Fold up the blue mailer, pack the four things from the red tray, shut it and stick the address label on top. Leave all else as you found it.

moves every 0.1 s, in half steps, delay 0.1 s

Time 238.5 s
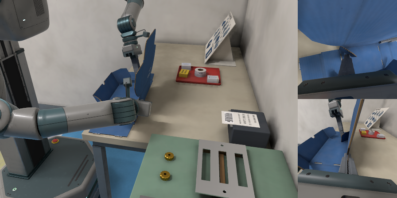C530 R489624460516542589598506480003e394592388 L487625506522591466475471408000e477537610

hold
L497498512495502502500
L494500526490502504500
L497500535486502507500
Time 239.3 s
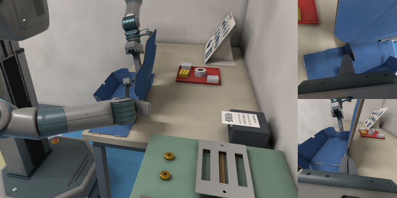C530 R489624460516542589598506479003e394592388 L488625515514587454475458413000e469536625

L510478582477504514500
L506468591477502514500
L503462594479500515500
L499464592481498516500
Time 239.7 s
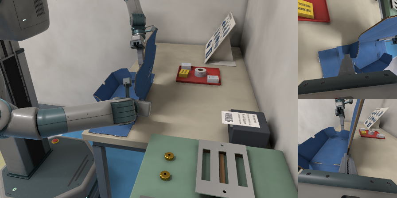C530 R489624460516542589598506479003e394592388 L489620530506581442478445420000e458531642

L500470595481498514500
R499498502504500501500 L502484602483498515500
R500496500507500505500 L502498607484498513500
R501494503510500506500 L503508598484500513500
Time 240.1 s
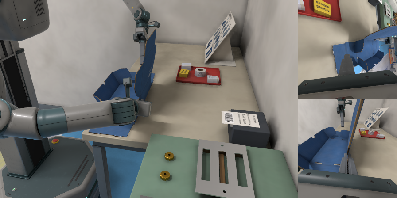C530 R489624460516541590598507480003e394593388 L490617548500575434484435426000e444531655

R503492503512500507500 L503516583485500511500
R503490503510500506500 L502532555
R502490501509500506500 L499548530e487542501
R502490501509500504500 L497558512e487562495
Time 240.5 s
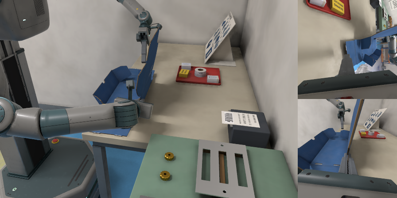C530 R490623461514537592597513480003e395593389 L491622560496570429488429431000e438535659

R500492500510500506500 L497546507
R502492501510500506500 Le493536497
R502490501512498507500 L499508502
R502490501512498507500
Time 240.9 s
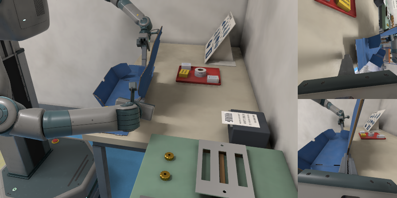C530 R490622461512532594597518481003e397594391 L491628561496570429488429431000e436542658

R500490500
R500494500506500502500
hold
hold
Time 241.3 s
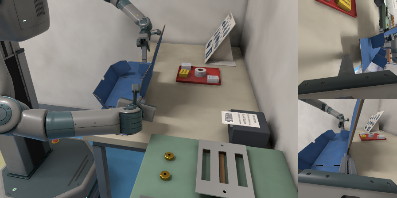C530 R490621461511529595596521483003e398594392 L491628561497570429488429430000e435542658

hold
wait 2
R497498497 L497496497
hold
hold
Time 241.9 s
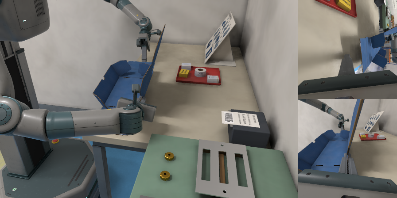C530 R490621461511529595596521483003e398594392 L491628560497570429488429430000e436542658

hold
L491500468
L485502442
L483500430
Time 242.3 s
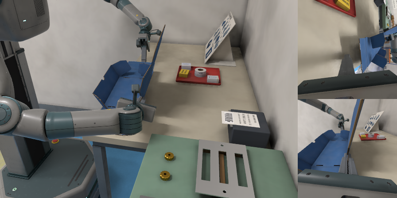C530 R490621461511529595596521483003e398594392 L490629556496570429488429430000e437543657

R498500499 L488494444
R497502501498500499500 L493484458
R497506503494500500500 L496478468
R499508504491500501500 L495474470502500501500
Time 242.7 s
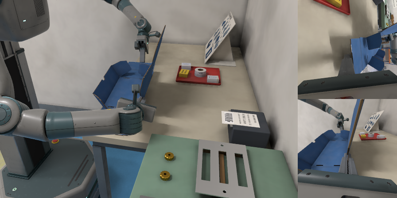C530 R490621461511530595596521482003e398594391 L488627548497571429488429430000e440544655

R499508504491500501500 L494476467502502501500
R500508504491500501500 L493476463504502501500
R500506506493500501500 L492480460504502501500
R499506508493500501500 L490484459504504500500e531494476
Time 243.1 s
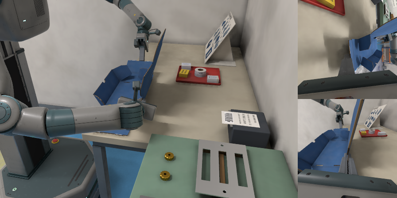C530 R491624461510538592596521481003e399592390 L488623542495572430488431429000e443543653

R499504508493500501500 L489488457504504500500
L488494450504504500500
L483498441504504500500
L479504433
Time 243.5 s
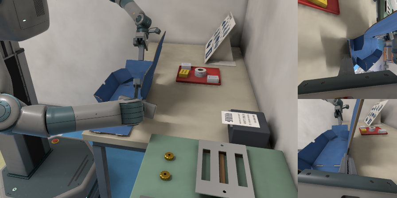C530 R491624461510541591596520480003e400591389 L486621536494574433486433427000e448542649

L480506442504504500500
L484500459506504500500
L489492470510504502500
L492488473512504503500
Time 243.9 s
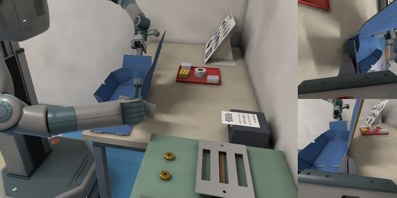C530 R491624462509541591596521481003e400591390 L484622528492577436485436425000e454543643

L493484475514502502500
R497502503500502494500 L494484478514502502500
R494500504498502488500 L495484481515502500500
R492502503498502484500 L495488481515504500500
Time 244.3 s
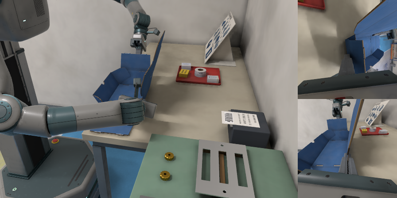C530 R490624462510541591596518481003e399592389 L483620524490582443484442420000e459541638

R491502505496502483500 L494490478515504500500
R492502503496502483500 L494492478515504500500
R494502504496502483500 L496492479516502498500e535482456
L497494486512502498500
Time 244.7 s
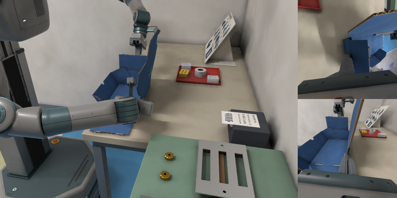C530 R489624462515542590598508480003e395593388 L482618520490587452482450415000e465539631

L499496493
hold
hold
L496472500495500502500
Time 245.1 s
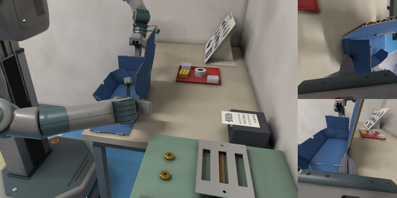C530 R489624462516541590598506480003e394593388 L482618519490588454482453414000e466537629

L493448501490498503500
L492438503487498501500
L492450503487498501526
L496472505487498501500
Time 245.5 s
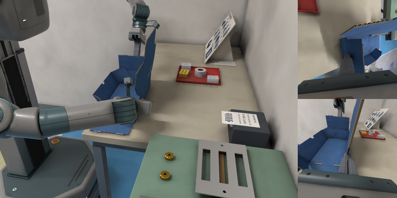C530 R489624462516541590598506480003e394593388 L481610520490585449483448416011e464535634

R497502501 L499492504488500502540
L500506506490500503528
L499512504490500503514
L497514501493500501500
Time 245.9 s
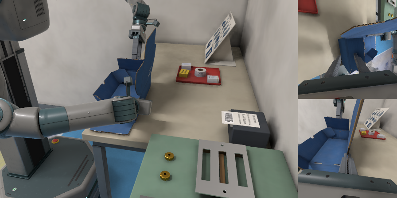C530 R489624462516542589598506480003e394593388 L481609521488581443484442420065e461537637

L496512494496500500488
L493510475
L489506457503500499491
L487506452507500499500
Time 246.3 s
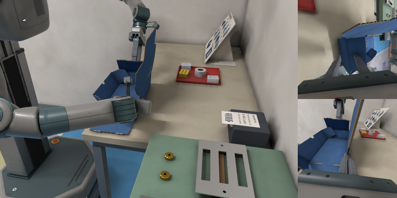C530 R489624462516542589598506480003e394593388 L481611518488580442484440421049e462539635

L489506457514500497500e541492446
L492510471519500495500
L495514481526500495500
L496516488528500494500
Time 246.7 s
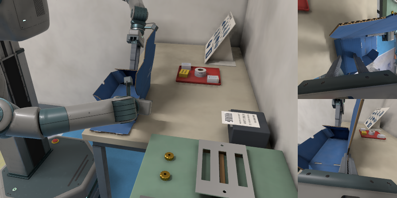C530 R489624462516542589598506480003e394593388 L480613512490586450483449416049e468537627

L497518492531500493500
L496522494531500493500
L497526497531500493500
L498526499524500495500
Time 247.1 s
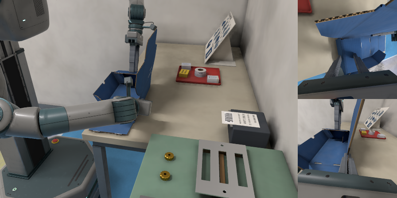C530 R489624462516542590598507480003e395593388 L479613511493593465482464409050e474533618

hold
hold
hold
L496514505497500503503
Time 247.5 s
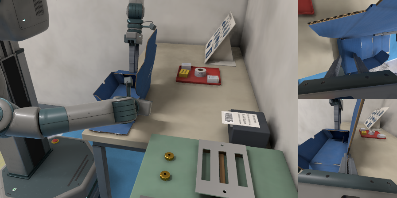C530 R489624462516542590598507480003e395593388 L479613511494595468481467407050e475533615

L496500509485500505505
L496490511476502505500
R501502503 L497482514474500505500
R506502500 L500482511480498503500
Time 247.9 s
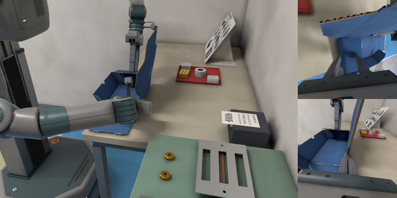C530 R489624462515542590598507480003e394593388 L479612513491590457482456412054e470535624

R514502497498500495500 L503488508487496501504
R519502495 L507494503493494501500
R522502494500502496500 L510496502496494500500
R524500495500504496500 L510498502497492501500
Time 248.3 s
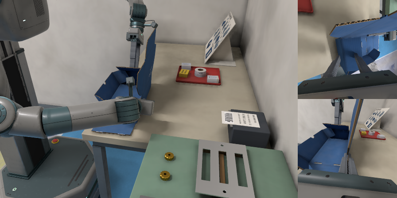C530 R492624462515542590598505481003e397592389 L481611514492586450485450415058e467536629

R524500495499504493500 L507500503497490501515
L502502505502482501500
R510500497 L496500509506472500516e499492502
L489502517511464500500
